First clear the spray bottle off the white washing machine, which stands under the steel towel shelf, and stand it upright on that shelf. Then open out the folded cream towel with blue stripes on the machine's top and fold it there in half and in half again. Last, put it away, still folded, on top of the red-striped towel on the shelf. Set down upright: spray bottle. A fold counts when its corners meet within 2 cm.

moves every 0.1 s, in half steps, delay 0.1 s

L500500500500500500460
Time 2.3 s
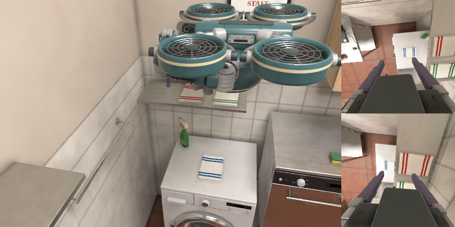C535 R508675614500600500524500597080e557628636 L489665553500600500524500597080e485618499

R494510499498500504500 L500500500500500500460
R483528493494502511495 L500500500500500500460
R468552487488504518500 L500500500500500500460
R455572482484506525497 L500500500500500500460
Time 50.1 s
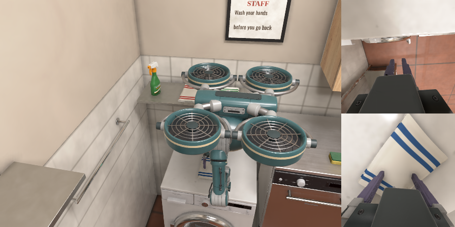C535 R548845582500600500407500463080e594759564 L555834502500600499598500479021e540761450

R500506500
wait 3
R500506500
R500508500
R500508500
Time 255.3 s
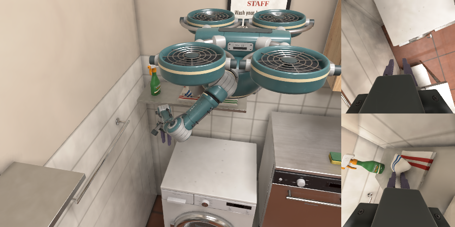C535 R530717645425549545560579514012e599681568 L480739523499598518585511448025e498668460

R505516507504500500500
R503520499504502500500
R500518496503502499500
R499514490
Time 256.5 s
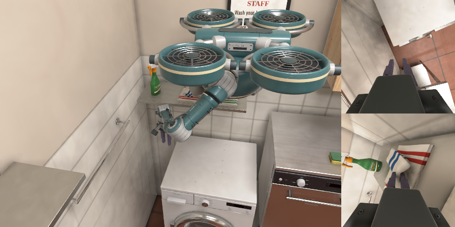C535 R530723640425550542559580509012e597681565 L480739523499598518585511448025e498669460

R500506491489500503500
hold
hold
hold
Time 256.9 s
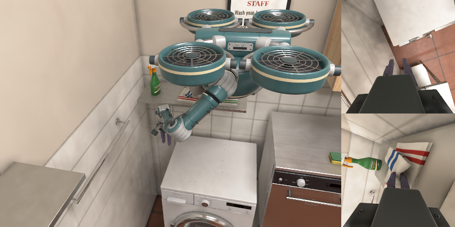C535 R530724638424551539557582504012e597681565 L480739523499598518585511448025e498668460

R500500500497500501500
R501500503493500501500
R500500504489500503500
R502498505486500504500
R500498504486500504500
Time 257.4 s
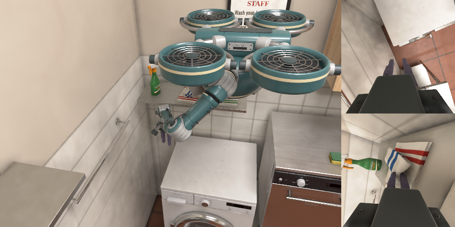C535 R530724639423552536556583500012e598681567 L480739523499598518585511448025e498668460

R501500503489500503526
hold
hold
hold
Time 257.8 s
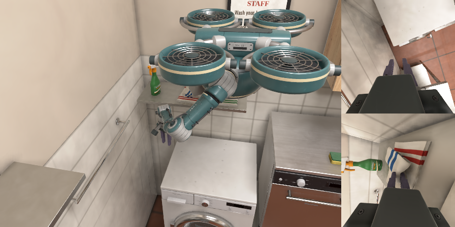C535 R530724640422553533555584495020e598681569 L480739523499598518585511448025e498668460

hold
R500500500
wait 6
R500500500498500499500
hold
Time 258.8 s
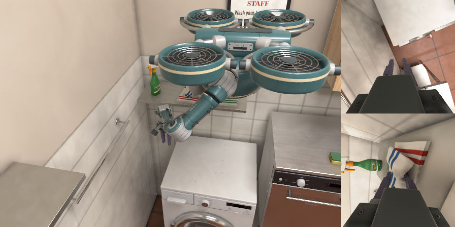C535 R530724640422553533555584495038e598681569 L480739523499598518585511448025e498668460

hold
R505498498
R511496497497500501500
R519492494495500502500
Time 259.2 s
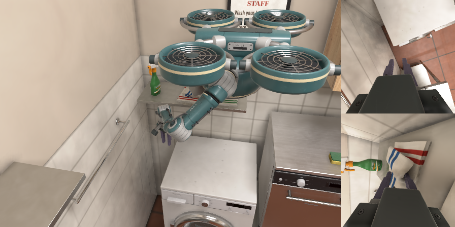C535 R531724639422554533555583494038e599681569 L480739523499598518585511448025e498668460

R525488491492500502503
R529486484492500502500
R528486479492500502504
R523488478495500502500
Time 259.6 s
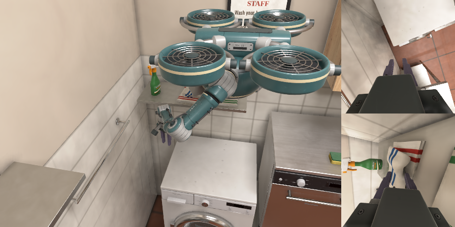C535 R536722637422554530554584490042e603678567 L480739523499598518585511448025e498668460

R518490480495500502500
hold
hold
R500500500
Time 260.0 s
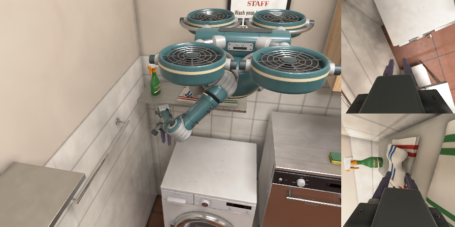C535 R539720634421555529553584487042e604676565 L480739523499598518585511448025e498668460

hold
hold
R495496502499498493500
R489492503497500485503
R483486507495500477500
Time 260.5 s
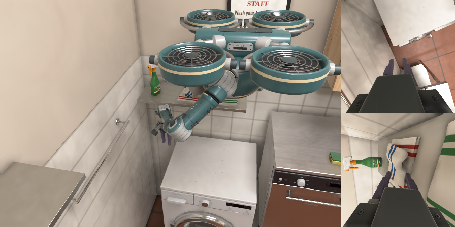C535 R538719634423557528556582487042e604676566 L480739523499598518585511448025e498668460

R479482509492502468505
R476482514492502464500
R475484516492504464500
R478490515491504466500
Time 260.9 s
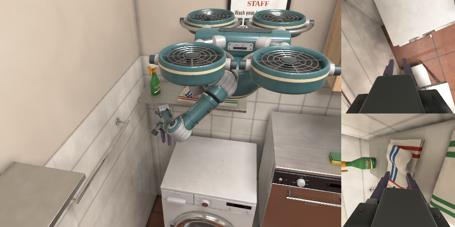C535 R534716636437573526572567483047e605676575 L480739523499598519585511448025e498668460

R482494513491504466500
R483498511491504466500
R481500510491504466500
R480500512492506464500
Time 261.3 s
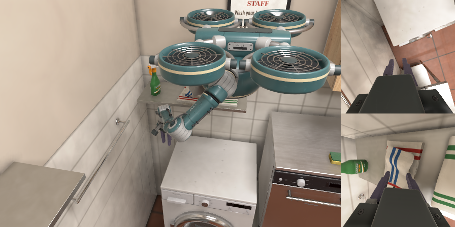C535 R530715639460589522586545477047e597679595 L480739523499598519585511448025e498668460

R480498512492504464503
R480496512491504466500
R480496512491504466500e434476580
R484498509493504471500e448472565
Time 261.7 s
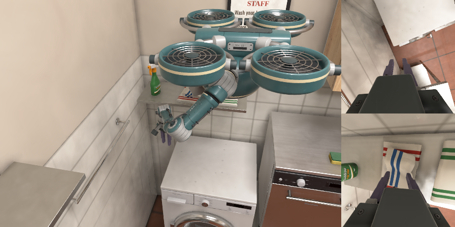C535 R525715641484597518594521472050e584676612 L480739523499598519585511448025e498668460

R489498508495502479500e462472548
R494498503497500489500
hold
hold
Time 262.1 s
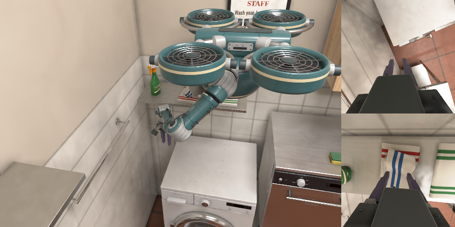C535 R524714642494598517595511471050e579673618 L480739523499598518585511448025e498668460

hold
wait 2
R506502501501500507500
R512504502502500517497
R521506503505500528500
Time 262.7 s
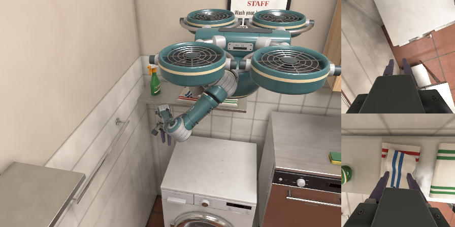C535 R525715642491598517595514471050e582673616 L480739523499598518585511448025e498668460

R527506505509500534500
R532504508509502537500
R534502509509502537500
R534502509509502537500
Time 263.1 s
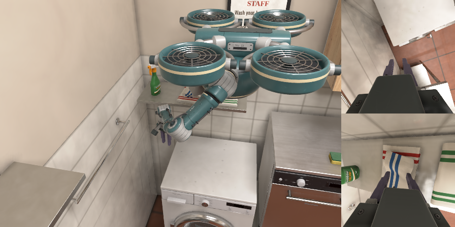C535 R529715643471593520590534472047e593676606 L480739523499598518585511448025e498668460

R532504508508500539500
R530506507510500540500
R527508508509502537496
R524516511508502539500
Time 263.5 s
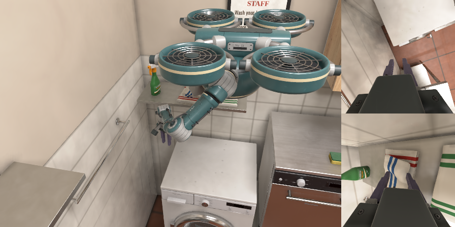C535 R536716645447581525577558474047e603677588 L480739523499598518585511448025e498668460

R519522515508502539495
R514528517507502533500
R502528517505502528500
R490522515505502516500
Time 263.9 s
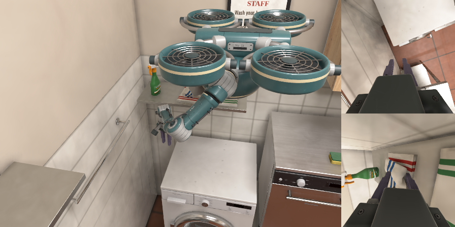C535 R540720648429564530559577476042e604677579 L480739523499598518585511448025e498668460

R482516513
R482510508
R485506506
R492504502
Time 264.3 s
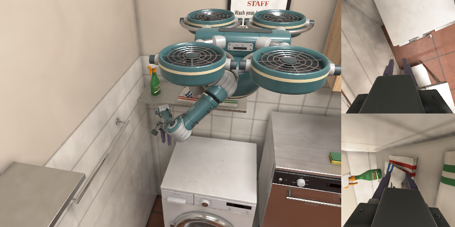C535 R537724650425557532553582478042e601680579 L480739523499598518585511448025e498668460

hold
hold
R500500500500500500471
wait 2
R498500499
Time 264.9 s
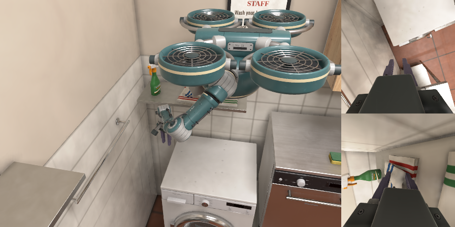C535 R536724651425558532553582478042e600680580 L480739523499598518585511448025e498668460

hold
hold
hold
R500500500500500500497
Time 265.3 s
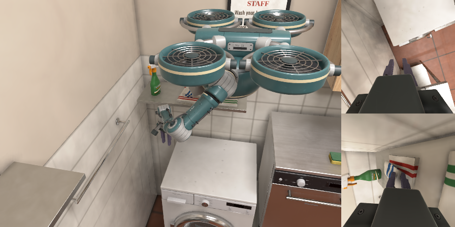C535 R536724650425558532553582478013e600680580 L480739523499598518585511448025e498668460

hold
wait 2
R499502502
hold
R497502501
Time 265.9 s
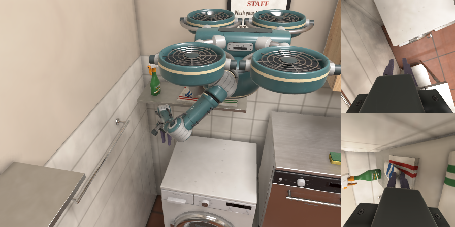C535 R536724651425558532553582478011e600680580 L480739523499598518585511448025e498668460

R497502501
hold
hold
hold
